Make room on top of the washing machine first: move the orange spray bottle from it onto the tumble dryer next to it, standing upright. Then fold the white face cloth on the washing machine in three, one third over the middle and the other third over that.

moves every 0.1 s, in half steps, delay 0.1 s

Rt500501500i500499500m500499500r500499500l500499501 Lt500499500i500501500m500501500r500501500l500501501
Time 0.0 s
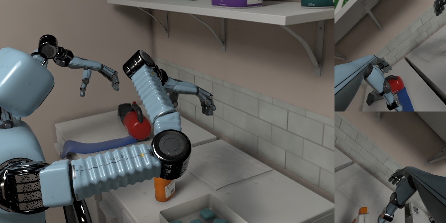C520 R508607538500600500588500547108t516523626i525655627m507655627r489656622l472656603e494602459 L428603607500600500412500453108t516477626i525345627m507345627r489344622l472344603e346613592

R506498492t500508502i500488500m500488500r500488500l501493503e503494487 L505498491500502500500t500492502i500512500m500512500r500512500l500507503
R518496481500498500500t500510502i500488500l500491503e507484468 L512496481500506500500t500490502i500512500l500509503
R529494469500496500500t500510500i500488500m500488500r500488500l500488501e510480452 L518494474500508500500t500490500i500512500m500512500r500512500l500513501
R537494466500496500500t500512500i500488500m500488500r500488500l500489499e510480445 L522494469500508500500t500488500i500510500m500510500r500510500l500510499
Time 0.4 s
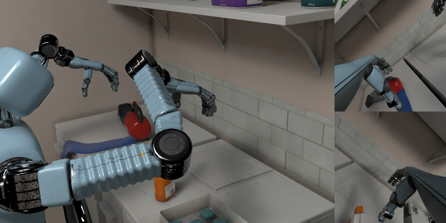C520 R512606534500600500588500548093t516533628i525642627m507643627r489643622l473645607e496599452 L431603604500600500410500456094t516467628i525358627m506357627r489357622l472356607e347612592

R540494465500496500500t500510500i500488500m500488500r500488500l500489499e509488446 L526494464500510500500t500490499i500505500m500505500r500505500l500504499
R541496464500496500500t500508499i500488500m500488500r500488500l500489500e507500452 L526496460500512500500t500493499i500499500m501500500r500504500l500502499
R546496460500494500500t500506499i500488500m500488500r500488500l500488500 L528496458500514500500t500499499i500503501m500502500
R550498455500494500500t500505500i500495500m500490500r500495500l500495500 L529496459500514497500t500502499i500503500l500501500
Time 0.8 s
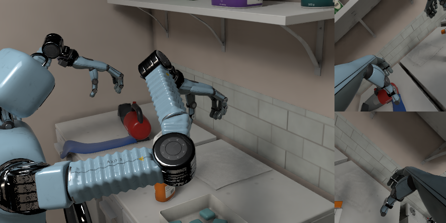C520 R522605526500600499586500552067t516542628i525626627m506627627r489627622l473629606e497598441 L437602596499600500407499465080t516459628i525362628m507362627r489364622l472362606e348607592

R554502454502494501500t500510500i500495500m500495500r500495500l500495500 L533496458500514497500t500497500i500502500m500501500
R557506453501496498500t500510500i500496500m500497500r500497500 L533496455500516500500t500488501i500505500m500503500
R554510454501496498500t500511499m500499500 L532494449500518500500t500497501i500502500m500502500
R555514456500494500500t500501500i500497500m500498500 L536494444498518499500t500493501i500506500m500504500
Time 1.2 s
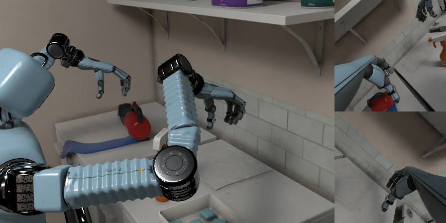C520 R534606516500600500583500555050t516554628i525621627m506621627r489622622l473624606e497601431 L444601585499600501403499476069t516453628i525368628m507366627r489364622l472362606e349599592

R555520459500494500500t500507500i500493499m500496499r500499500 L540496442498518499500t500504499i500497499m500499500
R554526461500496500500t500503500i500498500m500499500 L541498441500520497500i500497500
R546524465t500509500i500497500m500498500 L536498447500518497500i500496500e506450489
R535522474501498498500t500500499i500504501m500502501 L531496458500516497500e534496512
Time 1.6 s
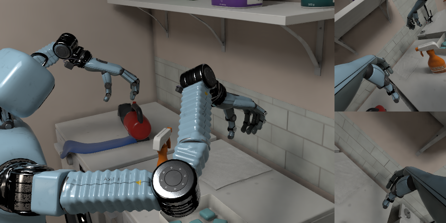C520 R546611507500600500581500558041t516559628i525617627m506618627r489621622l473624606e497604423 L453601573499600501401499490074t516456628i525365628m507365627r489364622l472362606e350585589

R532522479501496498500i500504500m500502500e497520485 L531496461497516498500e556528526
R533524480t500497500 L535502456498516499500t500501500
R536526477500498500500 L539500450500520500500
R534524479500498500500 L542500446500522500500
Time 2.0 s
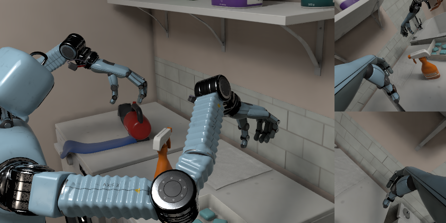C520 R552616504500600500580500560045t516558627i525620627m506620627r489621622l473624606e496608421 L459601565499600500400499501075t516456628i525365628m507365627r489364622l472362606e360590593

R531524483500498500500 L542504446498522499500
R519516489 L541506448500522497500
L540506452500522497500
R500500497 L539506454500520500500
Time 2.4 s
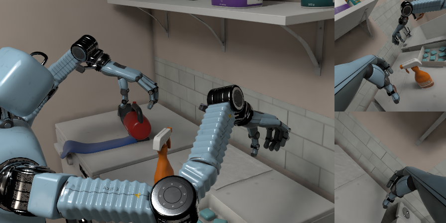C520 R558621500500600500579500561046t516558628i525620627m506620627r489621622l473624606e496610419 L469602553500600500402500518075t516457628i525365628m507365627r489364622l472362606e377595596

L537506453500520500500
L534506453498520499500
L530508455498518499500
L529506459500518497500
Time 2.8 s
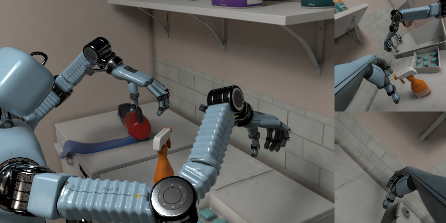C520 R558621500500600500579500561046t516558628i525620627m506620627r489621622l473624606e496610419 L477603543499600500406499533075t516457628i525365628m507365627r489364622l472362606e391598594

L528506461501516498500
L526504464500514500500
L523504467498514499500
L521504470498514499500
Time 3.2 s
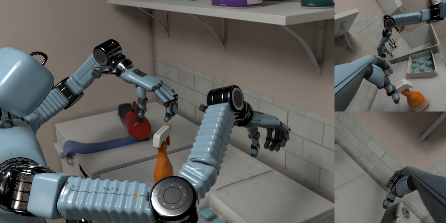C520 R558621500500600500579500561046t516558628i525620627m506620627r489621622l473624606e496610419 L484605534500600500411500546075t516457628i525365628m507365627r489364622l472362606e403600591

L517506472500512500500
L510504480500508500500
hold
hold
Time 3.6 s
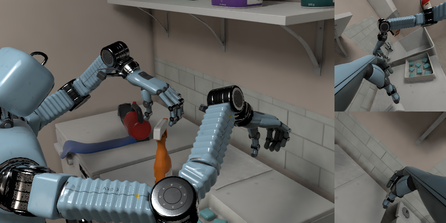C520 R558621500500600500579500561046t516558628i525620627m506620627r489621622l473624606e496610419 L487606529499600500414499552075t516457628i525365628m507365627r489364622l472362606e408601589

hold
hold
L500500510501496498500
L500500520501494498500
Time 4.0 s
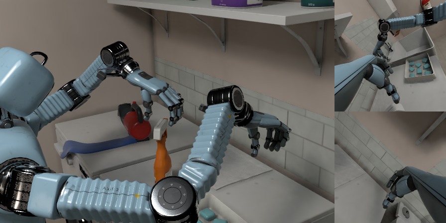C520 R558621500500600500579500561046t516558628i525620627m506620627r489621622l473624606e496610419 L487605530500600500414500551075t516457628i525365628m507365627r489364622l472362606e408601589

R499498502 L499500524500492500500
L498500529499490502500
L497500530500490500500
L497500530500492500500
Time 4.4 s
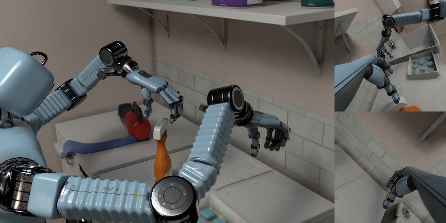C520 R558620500500600500579500561046t516558628i525620627m506620627r489621622l473624606e496610419 L486606537500600500410500544075t516457628i525365628m507365627r489364622l472362606e403601591

L498502532500492500500
L498506532500490500500
L499506530500490500500
L499506524500492500500
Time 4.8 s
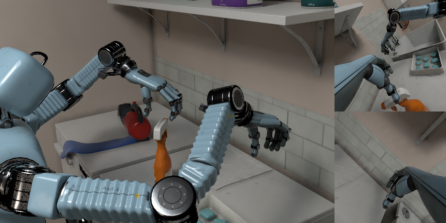C520 R558620500500600500579500561046t516558628i525620627m506620627r489621622l473624606e496610419 L486607544500600500408500538075t516457628i525365628m507365627r489364622l472362606e399602593

L497510520
L496514518500496500500
L498522516
L499530512500498500500
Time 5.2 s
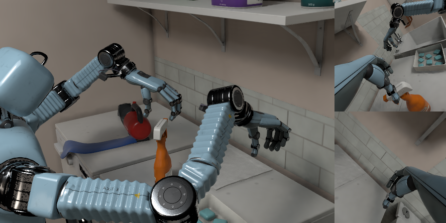C520 R558620500500600500579500561046t516558628i525620627m506620627r489621622l473624606e496610419 L486609547500600500406500535075t516457628i525365628m507365627r489364622l472362606e397603593

L501532506501498498500
L499532502
L498528499
L498524499
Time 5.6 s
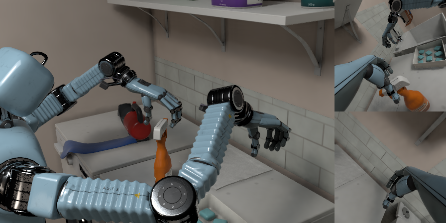C520 R558620500500600500579500561046t516558628i525620627m506620627r489621622l473624606e496610419 L486616549500600500406500534075t516457628i525365628m507365627r489364622l472362606e394607594

L500520500
L500516500
Le496498502
L498502499
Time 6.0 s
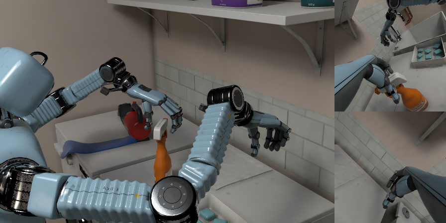C520 R558620500500600500579500561046t516558628i525620627m506620627r489621622l473624606e496610419 L486621549500600500406500534075t516457628i525365628m507365627r489364622l472362606e392609595

hold
hold
hold
hold
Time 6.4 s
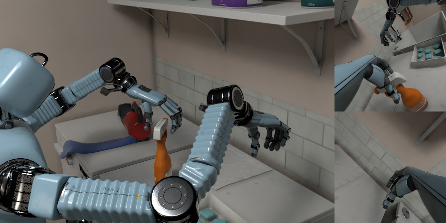C520 R558620500500600500579500561046t516558628i525620627m506620627r489621622l473624606e496610419 L486621549500600500406500534075t516457628i525365628m507365627r489364622l472362606e392609595

L500500500t500495500i500505500m500505500r500505500l500505500
hold
Lt500495500i500505500m500505500r500505500l500505500
Lt500495500i500505500m500505500r500505500l500505500
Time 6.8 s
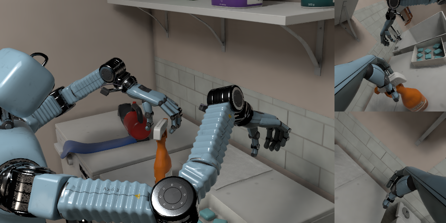C520 R558620500500600500579500561046t516558628i525620627m506620627r489621622l473624606e496610419 L486621549500600500406500534066t516452628i525370628m507369627r489368622l472367606e392609595

Lt500495500i500505500m500505500r500505500l500505500
Lt500495500i500505500m500505500r500505500l500505500
Lt500495500i500505500m500505500r500505500l500505500
Lt500495500i500505500m500505500r500505500l500505500
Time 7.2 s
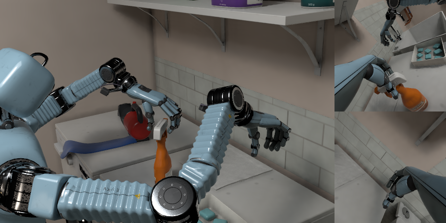C520 R558620500500600500579500561046t516558628i525620627m506620627r489621622l473624606e496610419 L486621549500600500406500534053t516446628i525377627m507376627r489375622l472374606e392609595

Lt500496500i500505500m500505500r500505500l500505500
Lt500496499i500505500m500505500r500505500l500505500
Lt500496499i500505500m500505500r500505500l500505500
Lt500496499i500505500m500505500r500505500l500505500
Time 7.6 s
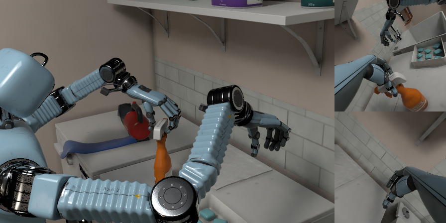C520 R558620500500600500579500561046t516558628i525620627m506620627r489621622l473624606e496610419 L486621549500600500406500534043t516441627i525382627m507382627r489381622l472380606e392609595

Lt500495499i500505500m500505500r500505500l500505500
Lt500495499i500505500m500505500r500505500l500505500
Lt500499500i500505500m500505500r500505500l500505500
Lt500502500i500505500m500505500r500505500l500505500
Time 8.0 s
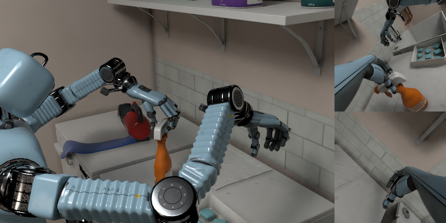C520 R558620500500600500579500561046t516558628i525620627m506620627r489621622l473624606e496610419 L486621549500600500406500534029t517434626i525388628m507388627r489387622l472386606e392609595

Lt500499500i500500499m499500500r500506500l500504500
Lt500491499i500502499m500500499
Lt500485498i499506499m500502499r500502500
Lt501481496i499511498m500505498r500503499
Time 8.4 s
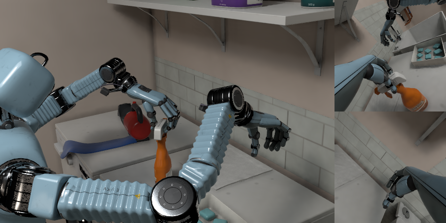C520 R558620500500600500579500561046t516558628i525620627m506620627r489621622l473624606e496610419 L486621549500600500406500534026t517432627i525389627m506390627r489392623l472391606e392609595

Li499512498m500506499
Li499514498m500508499l500502500
L497500500500500503500t500488497i499515497r500504499
hold
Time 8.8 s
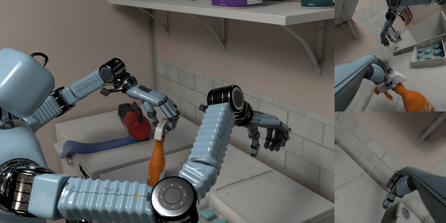C520 R558620500500600500579500561046t516558628i525620627m506620627r489621622l473624606e496610419 L486621549500600500406500534019t517426626i525389628m506391628r489392623l472392606e392609595

hold
L500490500500500500500
L499480502500500497500
L497472500499498494500i498510497m500505498r500504499l500501500
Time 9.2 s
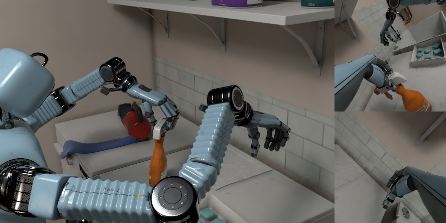C520 R558621500500600500579500561046t516558628i525620627m506620627r489621622l473624606e496610419 L486620549500600500406500534019t516428627i525393627m507393627r489393622l472392606e392608595

L493470499498498496500t502482494i498514498m500509499
L493468502498498496500t502481491l500501500
L493472505499498494500
L489476507499498494500
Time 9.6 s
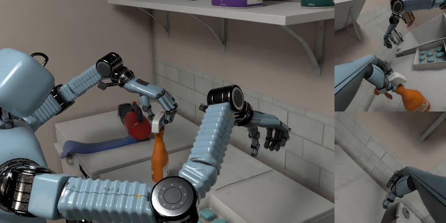C520 R558620500500600500579500561046t516558628i525620627m506620627r489621622l473624606e496610419 L485614549504600499406504533018t516429627i525394627m507394627r489394622l472393606e391606595

L484476510498496493500
L477474520496494492500
L471474531496492492500
L466478540497490490500
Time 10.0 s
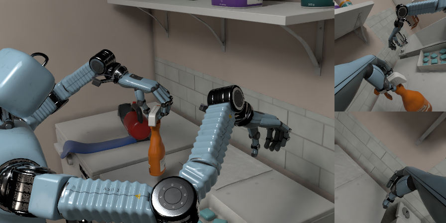C520 R558621500500600500579500561046t516558628i525620627m506620627r489621622l473624606e496610419 L481609554510599497405511528018t516429627i525394628m507394627r489394622l472393606e382605596

L461482546499488492500
L460488548499486494500
L461492550500486497500
L458494554498486499500
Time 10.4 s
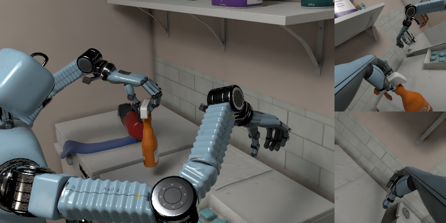C520 R558620500500600500579500561046t516558628i525620627m506620627r489621622l473624606e496610419 L472607565516599497403516518018t516429627i525394628m507394627r489394622l472393606e366603596

L456496557498484499500
L452498561500482500500
L451498566502482501500
L450498570502480501500
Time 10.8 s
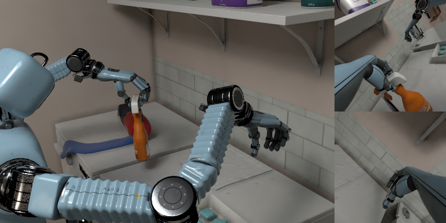C520 R558620500500600500579500561046t516558628i525620627m506620627r489621622l473624606e496610419 L462607579517599499402517506018t516429627i525394628m507394627r489394622l472393606e350600592

L446498575500478500500
L444496578500478500500
L444492578500478500500
L448492576502478501500
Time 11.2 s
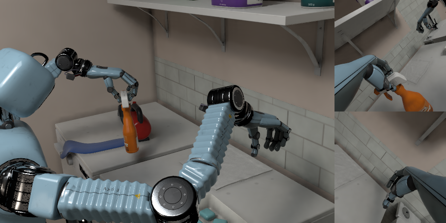C520 R558620500500600500579500561046t516558628i525620627m506620627r489621622l473624606e496610419 L450607596518598501402519489018t516429627i525394628m507394627r489394622l472393606e344612591

L451496576502478501500
L452498574502478501500
L454500571502480501500e483514492
L458500569500480503500e485508493
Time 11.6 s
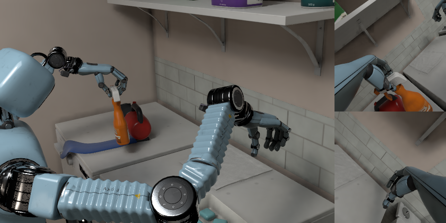C520 R558620501500600500579500561046t516558628i525620627m506620627r489621622l473624606e496610419 L440607613518598505405519474018t516429627i525394628m507394627r489394622l472393606e340617589

L463500567499478502500e489506494
L465500567500478500500t503481492m499508498r500503500l500502500e491506495
L464500568502480501500e492504497
L465500567502480501500e494500498
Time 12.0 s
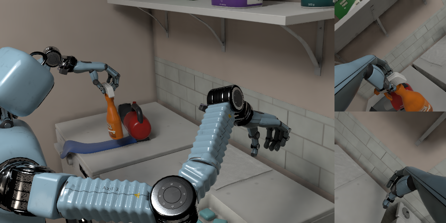C520 R558621500500600500579500561046t516558628i525620627m506620627r489621622l473624606e496610419 L433607626517598507410518461018t516428627i525394628m506394627r489395622l472394606e339618588

L466496562500480500500
L465496554500480500500
L468496551502482501500
L471500551502484501500
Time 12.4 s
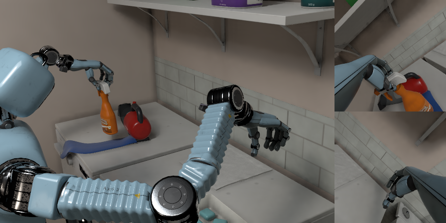C520 R558620501500600500579500561046t516558628i525620627m506620627r489621622l473624606e496610419 L425608640515598509416518448018t517428627i525394628m506395628r489395622l472395606e338618588

L473500547502484501500
L475502541502486501500
L478500538501490498500
L480502532501492498500
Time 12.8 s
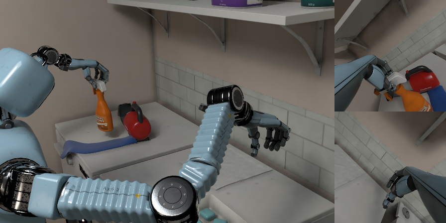C520 R558620500500600500579500561046t516558628i525620627m506620627r489621622l473624606e496610419 L419609652514598511423518439018t517428627i525394628m506395628r489395622l472395606e338617588

L482502529500492500500
L483504525502492501500
L486506522
L488510521501496498500
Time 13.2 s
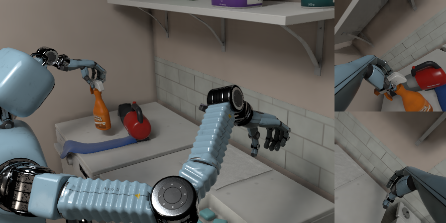C520 R558620500500600500579500561046t516558628i525620627m506620627r489621622l473624606e496610419 L415611658513598512426518435018t517428627i525394628m506395627r489395622l472395606e338618588

L490510520500496500500
L492510514500496500500
L493510509
L493510509
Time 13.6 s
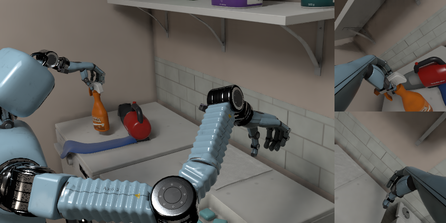C520 R558620500500600500579500561046t516558628i525620627m506620627r489621622l473624606e496610419 L413614662513598512428518433018t517428627i525393628m506395628r489395622l472395606e338619588

L495508509
L496502505
hold
L500494497501498498500
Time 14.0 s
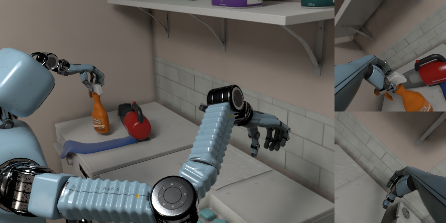C520 R558620501500600500579500561046t516558628i525620627m506620627r489621622l473624606e496610419 L412616664513598512428518433018t517428627i525393628m506395628r489395622l472395606e338620588

L500496497
hold
hold
hold
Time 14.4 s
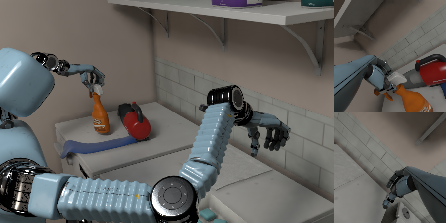C520 R558620501500600500579500561046t516558628i525620627m506620627r489621622l473624606e496610419 L412616663514598512428518433018t517428627i525393628m506395628r489395622l472395606e338621588

L498492496
hold
hold
L500494497
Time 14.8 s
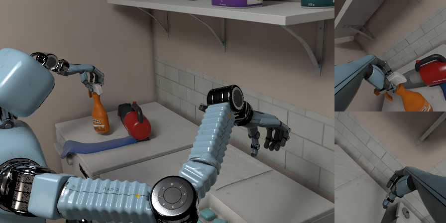C520 R558620501500600500579500561046t516558628i525620627m506620627r489621622l473624606e496610419 L412616663513598512428518433018t517428627i525393628m506395628r489395622l472395606e338620587

hold
hold
L500496497499500502500
L501500498498500503500
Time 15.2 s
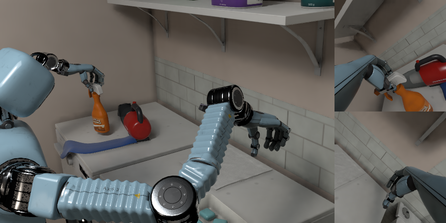C520 R558620501500600500579500561046t516558628i525620627m506620627r489621622l473624606e496610419 L412616663513598512428518433018t517428627i525393628m506395628r489395622l472395606e338620588

L500504500496500502500
L498504499496500502500
L498502499
L498500499499500502500
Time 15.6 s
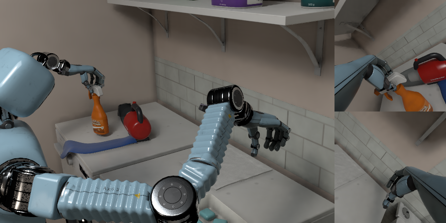C520 R558620501500600500579500561046t516558628i525620627m506620627r489621622l473624606e496610419 L412618663511599509428515432018t517428627i525393628m506395628r489395622l472395606e338619588

L498500499
L500500500
L500502500
L498502499
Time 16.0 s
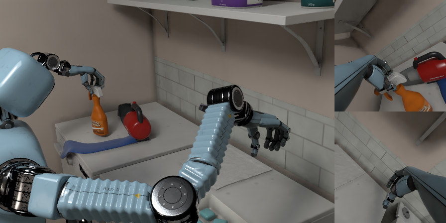C520 R558620501500600500579500561046t516558628i525620627m506620627r489621622l473624606e496610419 L412619664511599509428514432018t517428627i525393628m506395628r489395622l472395606e338619588

L500502497
L500500497
L500502497
L498502499
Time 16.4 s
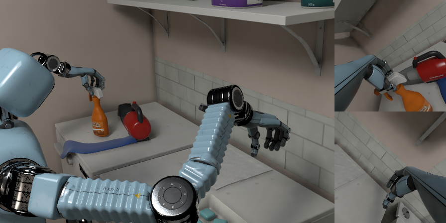C520 R558620501500600500579500561046t516558628i525620627m506620627r489621622l473624606e496610419 L412620663511599509428514432018t517428627i525393628m506395628r489395622l472395606e338620588

L497502498
L497502498
L498504499
L500496500
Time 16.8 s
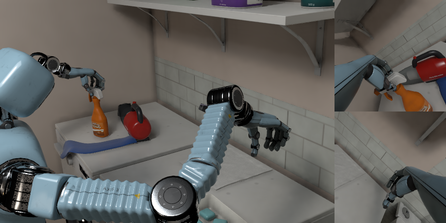C520 R558620500500600500579500561046t516558628i525620627m506620627r489621622l473624606e496610419 L412621663511599509428514432018t517428627i525393628m506395627r489395622l472395606e338621587

Lt501481492i499514496m500508497l501501500
L498496499
hold
hold
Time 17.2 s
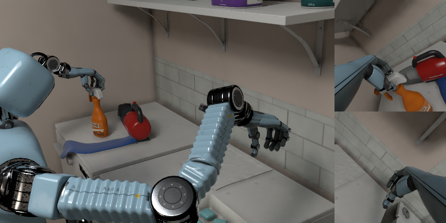C520 R558620500500600500579500561046t516558628i525620627m506620627r489621622l473624606e496610419 L412621663510599509428514432018t517428627i525394628m506395627r489395622l473395606e338621588

hold
L500498500
hold
hold
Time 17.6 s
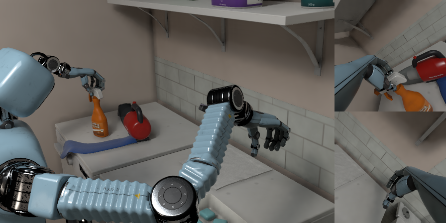C520 R558620500500600500579500561046t516558628i525620627m506620627r489621622l473624606e496610419 L412621663511599509428514432018t517428627i525394628m506395627r489395622l473395606e338621588

L498502499t501485494i498510497m500506498r500502500
Lt500495498i499504499m500502499r500501500l500501500
Lt500501500i500499500m500499500r500499500l500499500
L500502500t500503500i501497500m500497500r500496500l500496500
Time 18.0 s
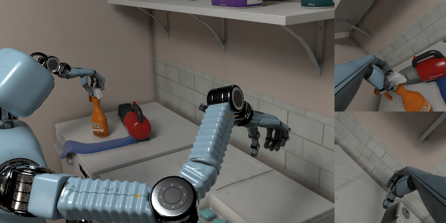C520 R558620500500600500579500561046t516558628i525620627m506620627r489621622l473624606e496610419 L412621663511599509428514432019t517430627i525393628m507394627r489395623l473395606e338621587

Lt500503501i501495500m500495500r500494500l500495500
Lt499518500i500484500m500487501r500485500l501486499
Lt500520501i501475500m500479501r500480501l501477500
Lt500517500i499480499m500481500r500483501l500480500
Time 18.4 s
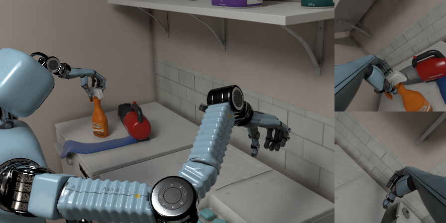C520 R558620500500600500579500561046t516558628i525620627m506620627r489621622l473624606e496610419 L412621663511599509428514432051t516445628i526376628m507380628r489379623l473379606e338621587

Lt500513500i499492499m500488499r500488499
Lt500502499l499494500
Lt500499499
hold
